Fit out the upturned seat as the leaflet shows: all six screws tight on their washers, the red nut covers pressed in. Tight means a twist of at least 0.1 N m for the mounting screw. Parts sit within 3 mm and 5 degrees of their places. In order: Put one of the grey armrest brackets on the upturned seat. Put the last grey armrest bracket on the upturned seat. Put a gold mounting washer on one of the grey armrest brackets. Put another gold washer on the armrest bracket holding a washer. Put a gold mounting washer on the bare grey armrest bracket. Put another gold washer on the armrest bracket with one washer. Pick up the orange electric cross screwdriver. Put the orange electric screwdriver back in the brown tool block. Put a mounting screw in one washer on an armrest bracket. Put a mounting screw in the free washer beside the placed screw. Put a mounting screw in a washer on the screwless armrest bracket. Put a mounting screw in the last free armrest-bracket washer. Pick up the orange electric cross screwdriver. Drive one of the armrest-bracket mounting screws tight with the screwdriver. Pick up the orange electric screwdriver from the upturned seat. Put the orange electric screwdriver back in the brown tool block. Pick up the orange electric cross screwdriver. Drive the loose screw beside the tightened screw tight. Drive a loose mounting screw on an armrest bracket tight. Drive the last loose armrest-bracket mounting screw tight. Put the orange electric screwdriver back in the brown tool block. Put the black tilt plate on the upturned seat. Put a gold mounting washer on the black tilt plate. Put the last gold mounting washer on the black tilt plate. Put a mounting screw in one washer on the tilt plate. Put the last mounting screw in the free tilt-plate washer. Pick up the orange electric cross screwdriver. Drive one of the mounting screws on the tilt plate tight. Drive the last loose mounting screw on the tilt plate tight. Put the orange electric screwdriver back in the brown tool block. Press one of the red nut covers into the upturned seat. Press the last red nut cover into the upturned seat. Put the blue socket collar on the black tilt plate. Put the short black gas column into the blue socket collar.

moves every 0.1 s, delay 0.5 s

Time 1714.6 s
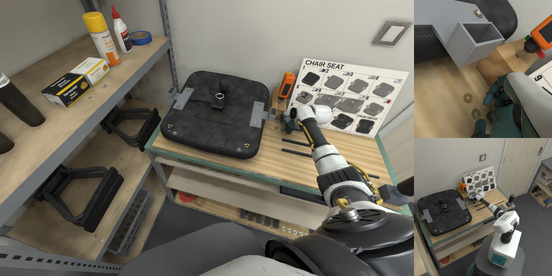C551 R598661397499600502485498599012t517527606i518565607m506544573r490541565l479539559e586603294 E480550

R498502500
R498503500
R498503499
R499502499
R499500499
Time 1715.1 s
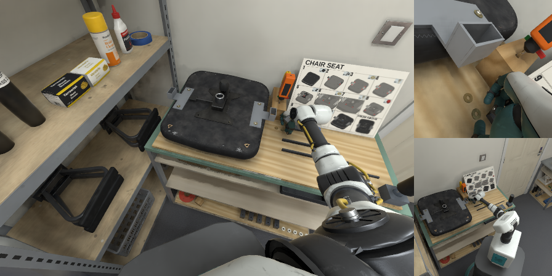C551 R599661397499600502485498599015t517525607i517568608m506544574r490540566l479539560e586603294 E480550

R499500499
hold
hold
hold
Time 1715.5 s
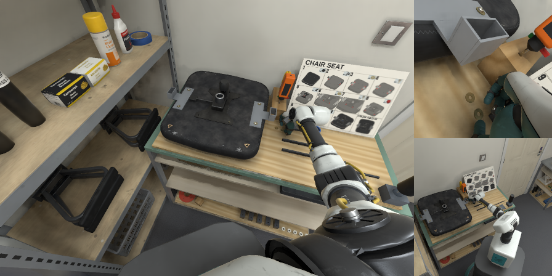C551 R598663397499600502485498599015t517525607i517568608m506544574r490540566l479539560e585604294 E480550

hold
R499499498
hold
R499500499
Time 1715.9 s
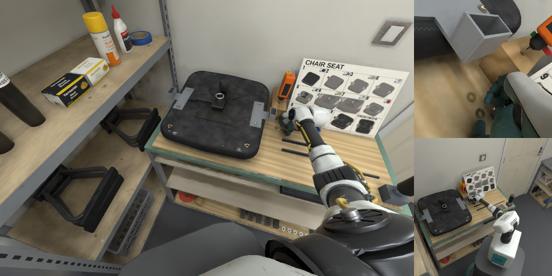C551 R598664397499600502485498599015t517525607i517568608m506544574r490540566l479539560e584604295 E480550

hold
R499499499
R499499498
R500500498
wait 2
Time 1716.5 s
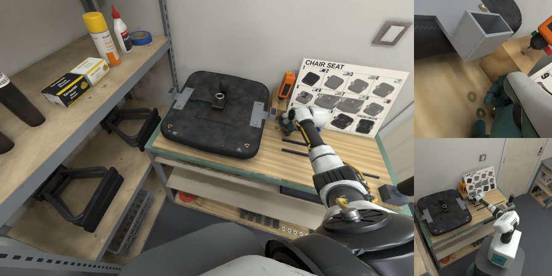C551 R598664397499600502485498599015t517525607i517568608m506544574r490540566l479539560e584604295 E480550

R499499499
hold
hold
Rt500500499
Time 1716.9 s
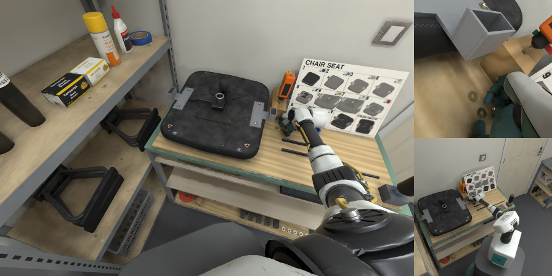C551 R598665397499600502485498599015t517525607i517568608m506544574r490540566l479539560e584604295 E480550

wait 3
R499499498t500500501
hold
hold
R499500499
hold
hold
Rt500505500i501495500
hold
R499499499
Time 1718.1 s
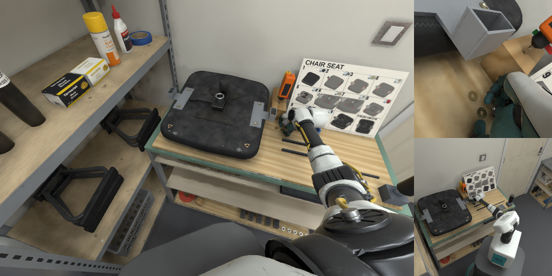C551 R598665397499600502485497599015t517526606i517568608m506544574r490540566l479539560e584604295 E480550

Ri500495500
Ri500495500
Rt500502500
Rt500503500i500495500
R499499498t500504500i500495500
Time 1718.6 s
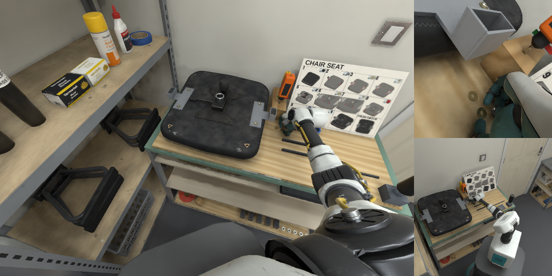C551 R593669400499600502484498599011t517528606i518565608m506544574r490540566l479539560e578608298 E480550

Rt501500500i500499500
Rt501502498i501497498m500500499r500500498l500500498
Rt501503498m500500497r500500497l501500497
Rt500504498i501495498
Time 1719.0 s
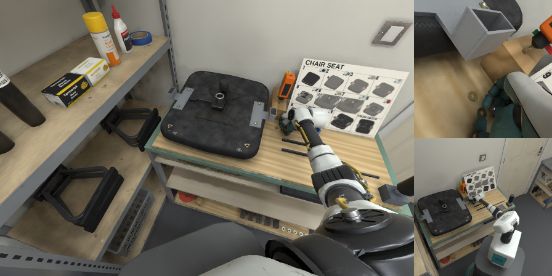C551 R598665398499600502485498599005t517531606i518560608m506544574r490540566l479539560e583604295 E480550

Rm500500497r500500497l501501497
Rm500500497r500500497
Rm500500497l500500498
Rm500500497r500500497l500500498
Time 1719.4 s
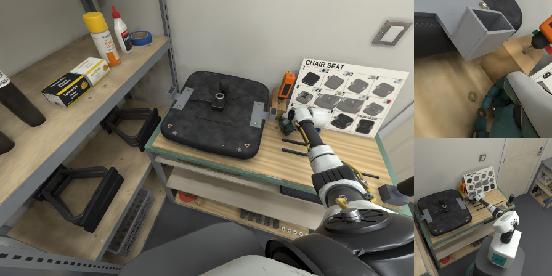C551 R593669400499600502484497599005t518531606i518560608m506544573r490540565l478539559e578608298 E480550

R499499499
R499497499m500500497r500501498l500501498
R499494499
R499490499
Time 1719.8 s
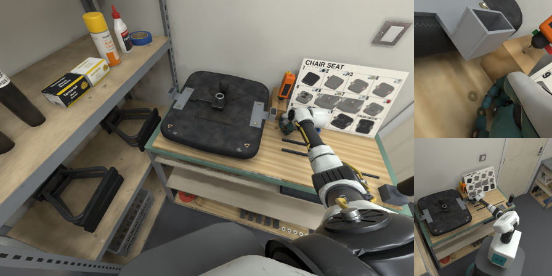C551 R598665397499600502485497599005t518532606i518560608m506544569r490540561l479540555e584604295 E480550

R499487499i501495498m500501499r500501499l500501499
R499487498t499501499i500496498m500500501l500501500
R499488498m500500502r500501501l500500501
R499489498
R499491499i501496498m500500502l501499502
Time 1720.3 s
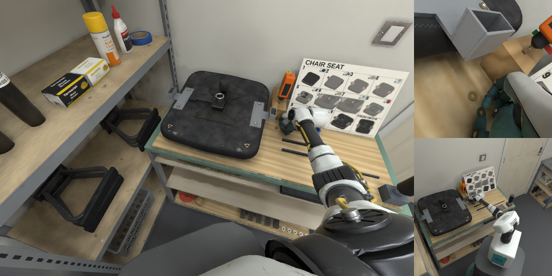C551 R592669400499600502484498599004t518532607i518560608m506544565r490541559l479540553e579608297 E480550

R499494499
hold
hold
hold
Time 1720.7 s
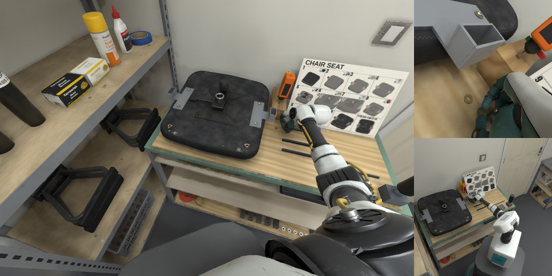C551 R598660397499600502485498599005t518532607i518560609m506544566r490542558l478541553e586603294 E480550

R499489497
R499480495500499500500
R499467494500498500500r500499501
R497460492500497500500
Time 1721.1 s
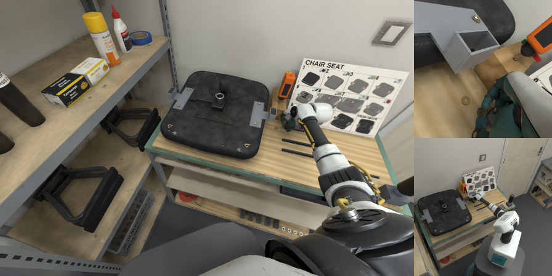C551 R598658397499600502485498599005t517532607i518560609m506544568r490542560l479540554e587603293 E480550

R496454492500497500500
R495453491500496500500
R490454491500494500500t500502499
R482459491500492500500i501495497r499501499
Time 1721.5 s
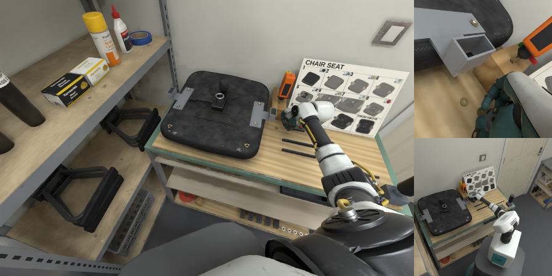C551 R592659399499600502484497599005t517532607i518560609m506544568r490542560l479540554e584606294 E480550

R470469493499489500500m500500499l500501499
R460479495499487501500t500503498m500500498r500501498
R454488498499485501500l500501498
R452493499499484500500t499502498i500496498l500500499
